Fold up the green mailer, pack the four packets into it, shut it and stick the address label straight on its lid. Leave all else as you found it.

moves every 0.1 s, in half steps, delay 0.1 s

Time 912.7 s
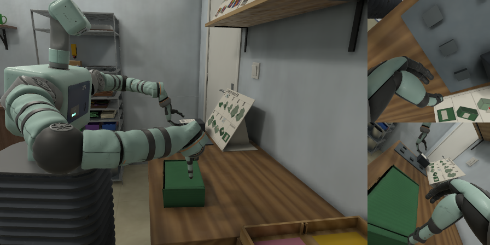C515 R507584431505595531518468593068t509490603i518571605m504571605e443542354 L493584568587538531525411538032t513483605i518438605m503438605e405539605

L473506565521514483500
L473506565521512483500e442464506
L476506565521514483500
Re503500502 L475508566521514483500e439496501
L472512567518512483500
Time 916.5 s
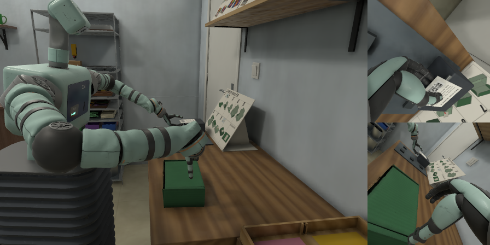C515 R507584430505595531518468593068t509490603i518571605m504571605e442542355 L494598613599501515501400500024t513479605i518442605m503442606e386541606

Lt500496500i500506500m500506500
Lt500496500i500506500m500506500
Lt500495500i500506500m500506500
Lt500495500i500506500m500506500
Lt499495500i500506500m500506500
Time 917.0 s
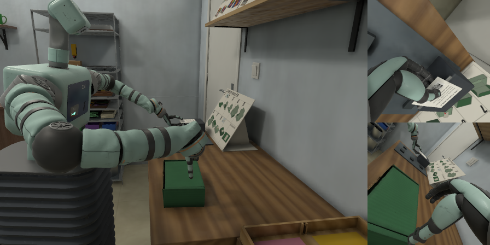C515 R507584430505595531518468593068t509490603i518571605m504571605e442542355 L494598613599501515501400500009t513472605i518451606m503451606e386541606

Lt499495500i500506500m500506500
Lt500495500i500505500
Lt500494499m500503499
Lt501494498i500505498
Lt502486494i499510496m500506497
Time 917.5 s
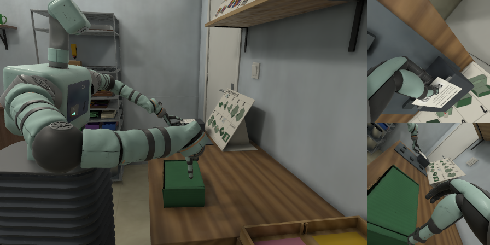C515 R507584430505595531518468593068t509490603i518571605m504571605e442542355 L494598613599501515501400500000t513467605i518457606m503457606e386541606

L497496498t503478489i498515492m501508495
L494496495t503477489i498514493m501509495
L489496494t503477489m501509495
L485494496
L481494495t504478489
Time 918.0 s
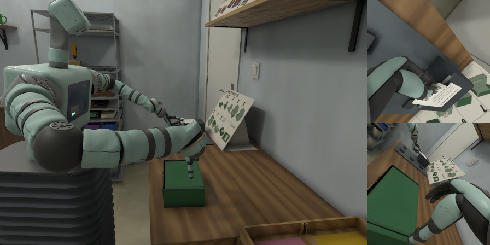C515 R508584430505595531518468593068t509490603i518571605m504571605e442542355 L494598613599501515501400500000t511464604i518461604m504458605e385540606

L484492495t506483492i498510495m500506497
L488492496t506487495i499507497m499505498
R498498499 L491486496m499506497
L490480493
L489476492t505486495i496509496m501507497
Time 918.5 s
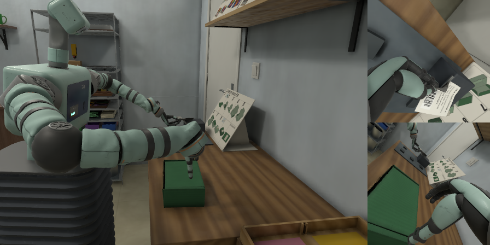C515 R507584430505595531518468593068t509490603i518571605m504571605e442542355 L490596612599501515501400500000t512462603i520462604m503460605e383538606

L487474490t504485494i496510495
L487472490
L489474492t504484493i495511494m500507496
L492484494i497512494m500508496
Lt506483493i498513494
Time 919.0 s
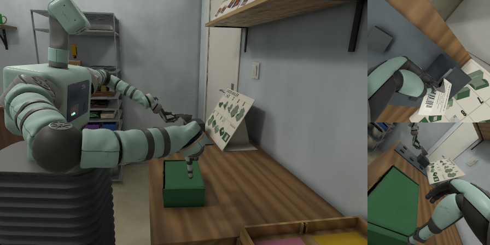C515 R507584430505595531518468593068t509490603i518571605m504571605e442542355 L487590610599501515501400500000t511462603i518461604m502461605e380533606

L498496499t507482492
Lt507481492i497514493
Lt507482492i498513494
L498492496t507485494i498511495
L499490492t507486495i498509496m502506497
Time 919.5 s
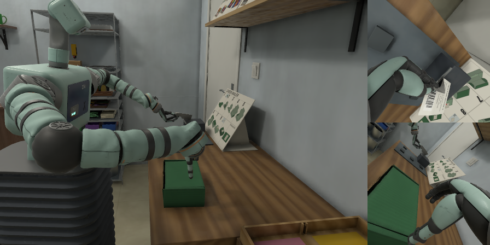C515 R507584430505595531518468593068t509490603i518571605m504571605e442542355 L488590610599501515501400500000t511462604i518462604m502461605e380533606

L497488490t507488495
L497488490i498507496m502505497
L498486489t506489495m501505497
L498486489t506489496
hold
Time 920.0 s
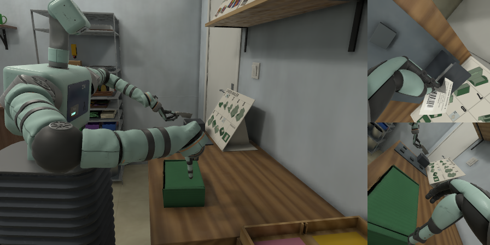C515 R507584430505595531518468593068t509490603i518571605m504571605e442542355 L488587607599501515501400500000t512463604i520464603m504461605e380532606

Lt506489496i497506497
Li497505497
Li498505498
Li499505498
Lt507490497e507492500
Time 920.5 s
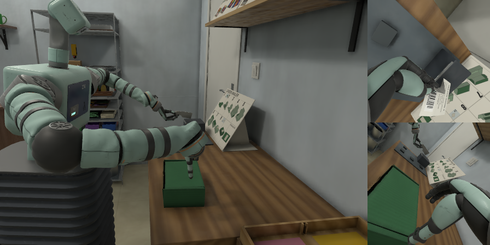C515 R507584430505595531518468593068t509490603i518571605m504571605e442542355 L488587607599501515501400500000t511463604i519462604m503461605e380532606

Li498507497e510482500
L499492492e513480500
L503482470503502500500
L502472454
L499470452503500500500
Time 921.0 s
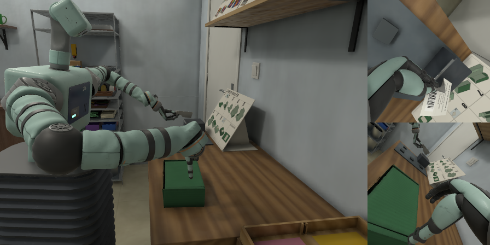C515 R507584430505595531518468593068t509490603i518571605m504571605e443542354 L488585603599501514501400499000t512463604i519462604m503461605e382528606

L499472449504500501500
L503478437506502502500
L507482428506504505500
L509484426509504504500e553486500
L507486425509502504500
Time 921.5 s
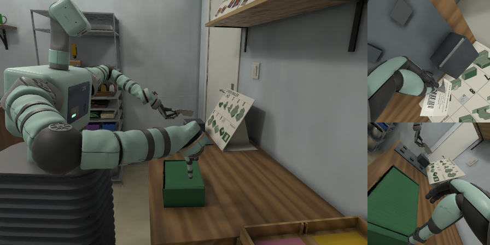C515 R507584430505595531518468593068t509490603i518571605m504571605e442542354 L490580586599503513503400494000t512463604i519462604m503461605e390526606

L504488422508502503500
L504492422508502503500
L505492424509504504500
L505494424511504506500
L505494424509504504500
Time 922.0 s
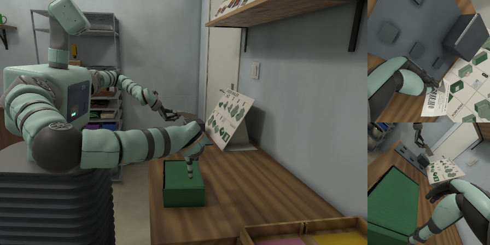C515 R507584430505595531518468593068t509490603i518571605m504571605e442542354 L491578565599505511507401485000t512463604i519462604m503462605e403542605

L507494425509504504500
L507492425510504503500e572580459
L504492425510502503500
L501494426509502504500
L503494427512504504500
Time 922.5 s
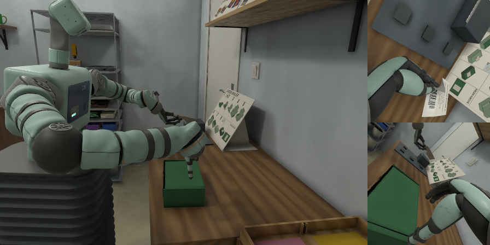C515 R507584430505595531518468593068t509490603i518571605m504571605e442542354 L493577544599509509511404475000t512463604i519462604m503462605e422562594

L503496427512504504500
L504498425509502504500
L507496425509502504500e557550415
L507496425510502503500
L502500428510502503500
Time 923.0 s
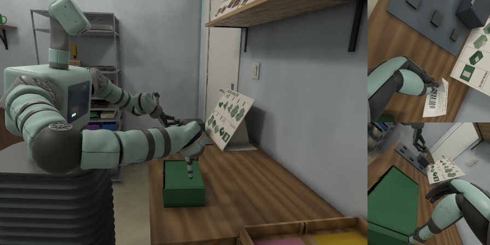C515 R507584430505595531518468593068t509490603i518571605m504571605e442542354 L496577521599513507514408464000t512463604i519462604m503462604e439575572

L496502426508504503500e551498436
L493502430508504503500e593408470
L493502437508502503500t506489496m501503499e603370473
L493504440509500504500e584388449
L491506433508502506500e566414427
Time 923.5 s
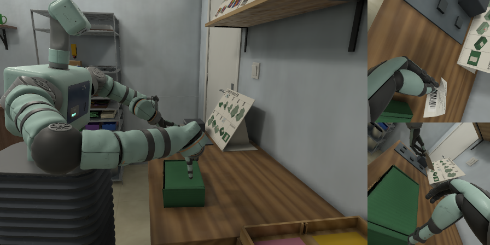C515 R507584430505595531518468593068t509490603i518571605m504571605e442542354 L495579504599514506515411457000t512463604i519462604m504462605e460556558

L492502428508502506500e550428418
L493500430508502506500e538440414
L493500430506502505500e526450414
L494502432506504505500e516458417
L494502432508504506500e509462419
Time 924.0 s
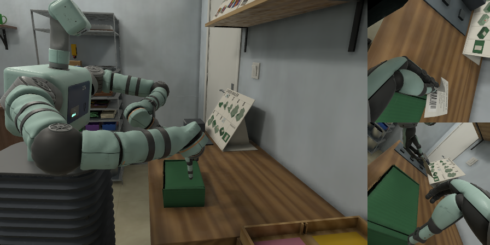C515 R507584430505595531518468593068t509490603i518571605m504571605e442542354 L494581484598517506517415450000t512463605i519462604m504462605e470538533

L491504433508502506500e503468417
L491504433508502506500e495470418
L493504434506504505500e489478422
L492506444505504504500
L493508457
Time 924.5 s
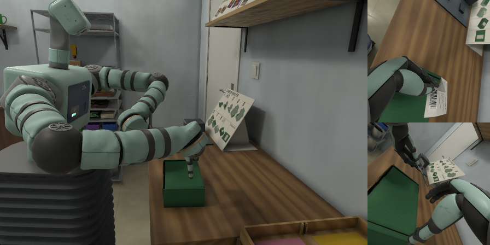C515 R507584430505595531518468593068t509490603i518571605m504571605e442542354 L493583465598520505520421443000t512463605i519462604m504462605e468531511

L494506462500502503500
L494506462502502501500
L493506460502502501500
L492506461502502501500
L493506470
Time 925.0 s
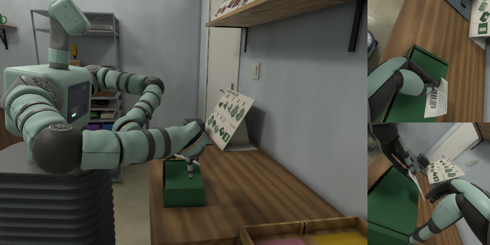C515 R507584430505595531518468593068t509490603i518571605m504571605e442542354 L492586453597522505521422441000t512463605i519462604m504462605e465535501

L496504479
L498504486
L498502489
L498498493
hold
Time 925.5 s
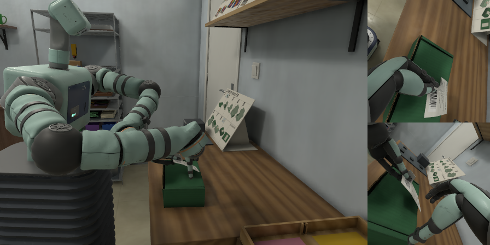C515 R507584430505595531518468593068t509490603i518571605m504571605e442542354 L492588448597522505521422440000t512463605i519462604m504462605e463537497

hold
L498498503
L498498503501500498500
L498500503507502498500
L496504502515504497500
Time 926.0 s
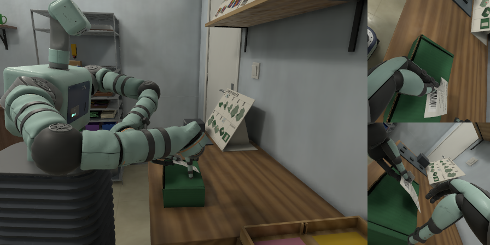C515 R507584430505595531518468593068t509490603i518571605m504571605e442542354 L491589448598521504519425437000t512463605i519462604m504462605e462537496

L494508501518504496500
L493508500518504496500
L494506501518504496500
L494506501515504497500
L496502502510502497500
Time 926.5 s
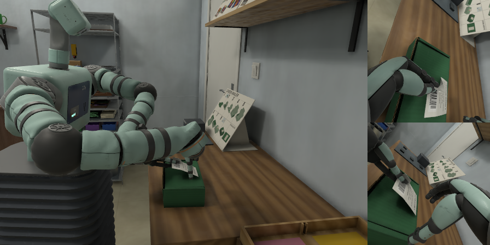C515 R507584430505595531518468593068t509490603i518571605m504571605e442542354 L491591447598517504514435426000t512463605i519462604m504462605e459538491

hold
hold
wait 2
L496498505
L498498506
hold
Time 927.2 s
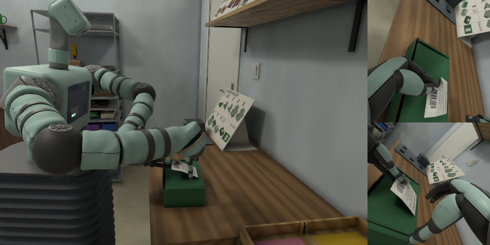C515 R507584430505595531518468593068t509490603i518571605m504571605e442542354 L490592448599517504514436425000t512463605i519462604m504462605e459539490

L498498503
hold
hold
R501502516492488504500t504510501i500497500m500496500 L496498502
R505508529483474509500t504516501 L496502502500500497500
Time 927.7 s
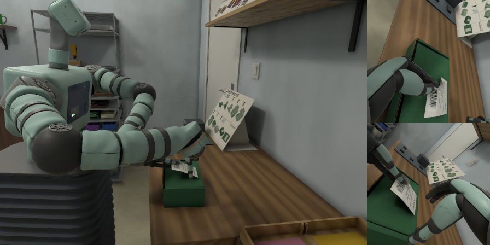C515 R507585432501596528512472595062t511495604i518569605m504570605e444542356 L490592448599516504514436425000t512463605i519462604m504462605e459539490

R508510536480470513500t503516501 L498504503e498520503
R506508535480472513500t501507501m500499500 L496504505
R505510534480472513500t500509501i500494500m500497500 L495502504500502497500e499520504
R505512534480472513500t500503500i500500501m499500500 L494500501
R503510535480472513500t500504499i500501500
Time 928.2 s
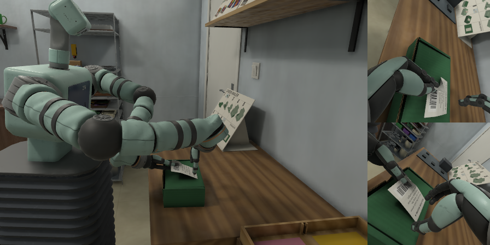C515 R509589439485598510490488599044t513509605i518565605m504566605e459541373 L490594448599515503512435425000t512463605i519462604m504462605e459542491

R502510537482474511500t500504500i500499500m500499500e540514583
R501514531488484506500t500501500i500501500m500501500
R499518522e509524534
R497520513
R496520512
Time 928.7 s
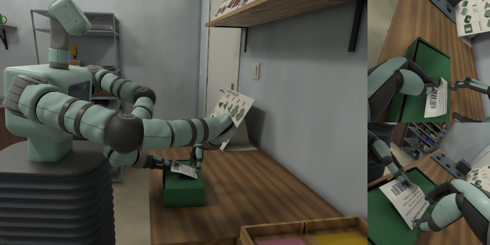C515 R510594446478598499478496597044t513511604i518567606m503568605e464545386 L490593448599515503512435425000t512463605i519462604m504462605e458542491

R498512509
L498498503
hold
hold
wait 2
R498496503
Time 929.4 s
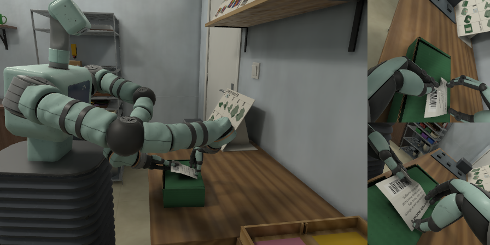C515 R510596446479598499478496597044t513511604i518568606m503568605e464546387 L490594448599515503512435425000t512463605i519462604m504462605e458542491

R496496505
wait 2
R497496500
hold
R497498500
R497502500
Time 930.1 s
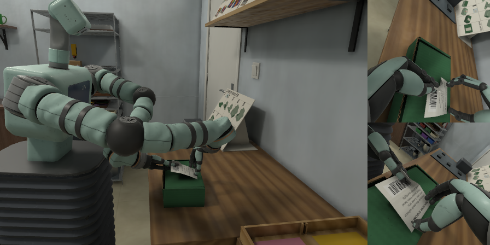C515 R510596447479598499478496598044t513511604i518568606m503568605e464546387 L490594448599515503512435425000t512463605i519462604m504462605e458542491

R494504501 L498498503
R493506502 L499498504e501512506
R493506502
R494506501
hold
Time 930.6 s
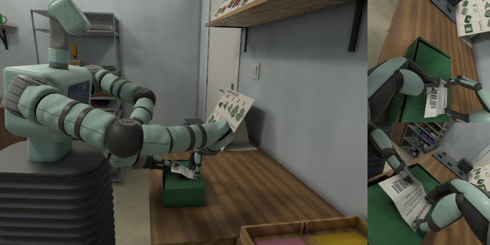C515 R509598447479598499478496598044t513511604i518568606m503568605e464548387 L490594448599515503512435425000t512463605i519462604m504462605e458543492

R497500500 L497498500
hold
hold
hold
L498494503t503494498i499503499m500502499
Rm501500501 L496492502t500501500i500499500m500501500
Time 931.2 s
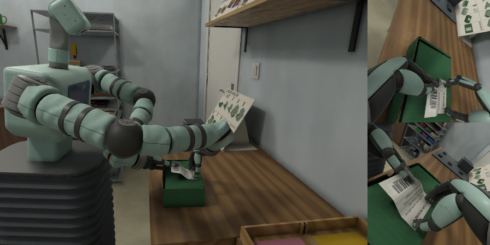C515 R509598446479598499478496598044t513511604i518568606m503568605e464548387 L490594448599515503512435425000t512463604i519462604m504462605e458544492

Lm500499500
Lt500502500i500498501m500498500
Rt499499500 Lt501502500i500497501m500497500
Lt501503500i501496502m500497500
Rm499500500 Lt502509499i501488501m500491499
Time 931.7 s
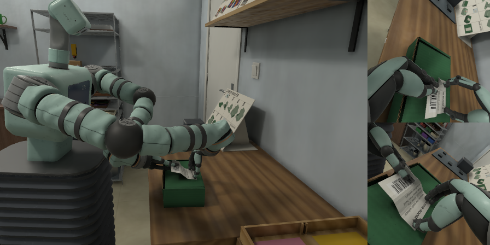C515 R509598447479598499478496598044t513511604i518568606m504568605e464548387 L490593448599515503512435425000t511466605i519460605m504459606e458543491

Lt502514499i500485499m500485499
Lt501510500i499481499m500484499
Lt500504500i498485497m500487499
Lt500499500i497490498m500498500
Lt500498500m499501501
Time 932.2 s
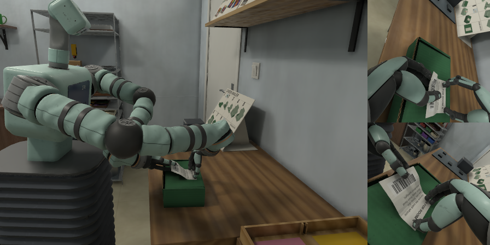C515 R509598446479598499478496598044t513511604i518568606m503568605e464548387 L490593448599514503512435425023t512477604i518441603m504443604e458543491

L498498503i498500500m499503501
Li499503500m499503501
Li499504502
Li500504502
Rt498499501 Li501504502
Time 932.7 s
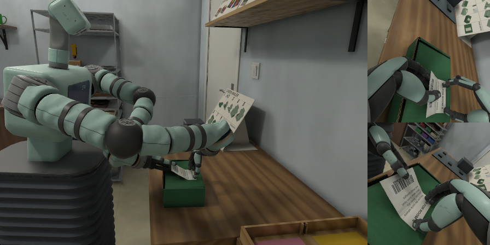C515 R509598447479598499478496598044t513511604i518568606m503568605e464548387 L490593448599515503512435425020t513476604i515441604m503446605e458543492

Li501504501
Li501504501
L492496501
L483494502i501503500
Rt498499499 L482494501
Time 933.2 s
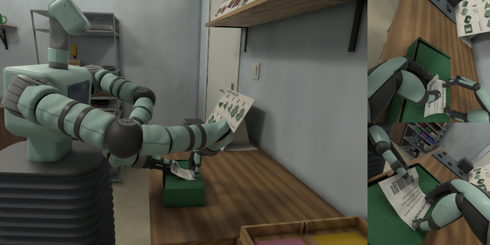C515 R509598447479598499478496598044t513511605i518568606m503568605e464547387 L489593448599515503512435425017t513476604i517445606m503446606e458542491

L482494501
L482494501i501501500
R496500502 L479494504
L477488507
Rt500501500m501500500 L472484511
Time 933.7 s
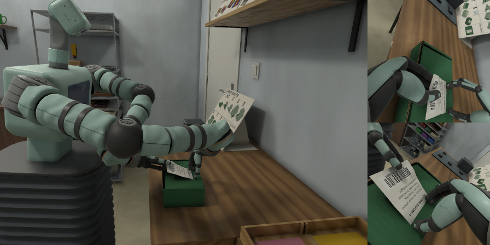C515 R509598446479598499478496598045t511510604i518568606m503567605e464548387 L484592448599514503512435425016t513475604i518447606m503446606e458538489

L471482515
Rt501501500 L473482515i500499499
Rm500501500 L483488509
hold
hold
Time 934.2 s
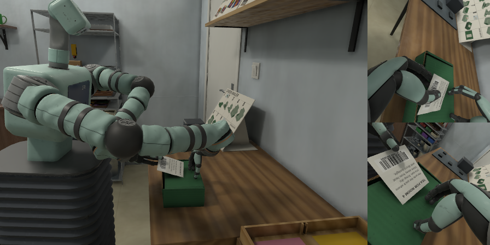C515 R509598446479598499478496598045t511510604i518568606m504567605e464548387 L478589451599514503511435425016t513475604i518447605m503446606e458531488

Rt502501500
R496496502
R496484502 Li500499501
R496470502 L499496502
R496466502 L506496499496498499500
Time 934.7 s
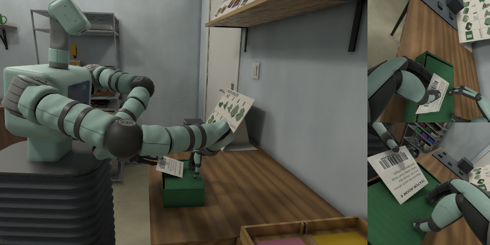C515 R509597446479598499478496598044t513511604i518568606m504568605e464546386 L479589451599515503512435425017t513475604i518446605m503446606e458531487

R499468502 L515498497490496500500
R499478502t499500500 L521500499489496502500e513528523
L522500501489496502500i499501500
L520498497487496500500
L519496495487496500500
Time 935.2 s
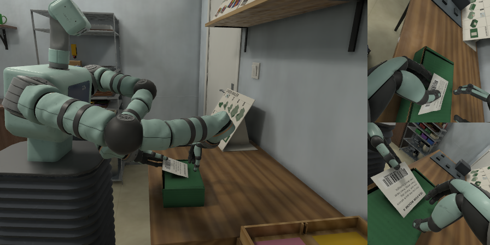C515 R509592446479598499478496598044t513511604i518568606m504568605e464544385 L484590450599516505515429431017t513475604i518446606m503446606e460536492

L518498496489496502500
L518498496490498500500i500500499
L512500497493498500500
L510502500
L507504500498500499500i501500500
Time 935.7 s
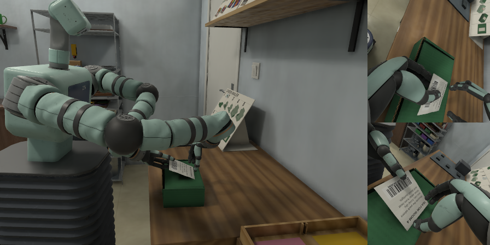C515 R509592446479598499478496598044t512511604i518568606m504568605e464544385 L489590448598517508518424438016t513475604i517446605m503446606e461540494

L507504500
L507504500497500500500e500522510
L504504501497500500500
hold
Li500500501
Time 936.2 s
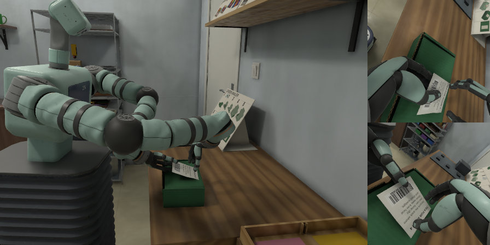C515 R509592446479598499478496598044t512511604i518568606m504568605e464544385 L491592448598517508518423439016t513475604i518446605m503446606e461544495

hold
hold
hold
hold
R493506502499502494500
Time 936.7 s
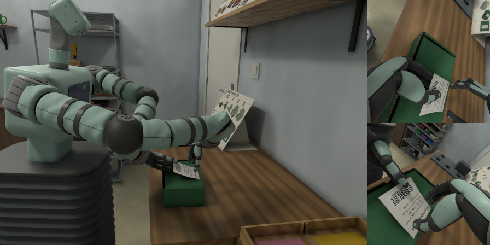C515 R509592446479598499478496598044t512511604i518568606m504568605e464544385 L491592448598517507518423439017t513475604i518446606m503446606e461543495

R488516503500504490500 L496498502i499500499
R486520502501504486500 L494498501
R489518502501504486500 L493498502i499499499
R492514501 Li500499500
R496508502
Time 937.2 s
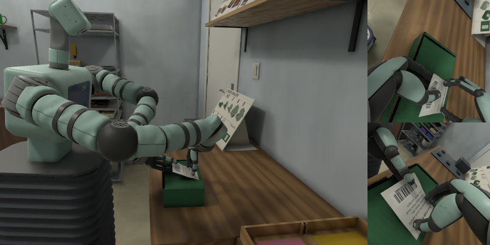C515 R507597446489599500481498598044t512511604i518568606m504568605e461548380 L491592448598517507518423439017t513475604i517446605m503446606e461543495

R498506503
R498504503
L497496500
R497498500
Rm500499500
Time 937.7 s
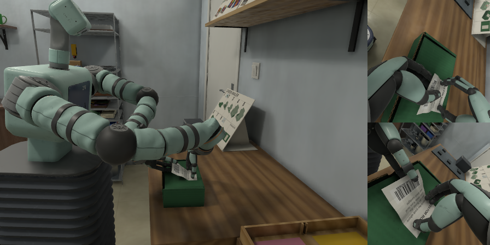C515 R507598447488599500481498598044t512511604i518568606m504568605e461549380 L491592448598517507518423439017t513475604i517445605m503446606e461543495

hold
Li501501500
hold
R498496503
R499492502
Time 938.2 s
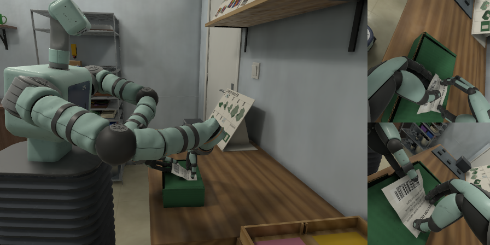C515 R507598447488599500481498598044t512511604i518568606m504568605e461549380 L491592448598517507518423439017t513475604i518446605m503446606e461544495

L496496502493498500500
L496494502488496499500
L498496503488494499500i499501500
R496496502 L498496503488494499500
L496496502488496499500
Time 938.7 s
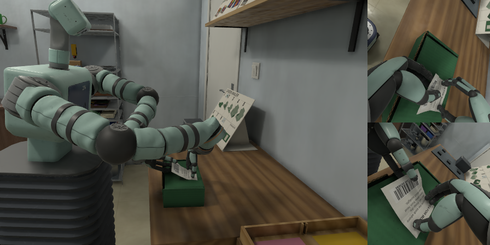C515 R507598447488599500481498598044t512511604i518568606m504567605e461548380 L490592448598517509519418446016t513475604i518446605m503446606e461543496

L496496502488496499500
R499500502 L496496502
Li500499500
R497500500
R497498500
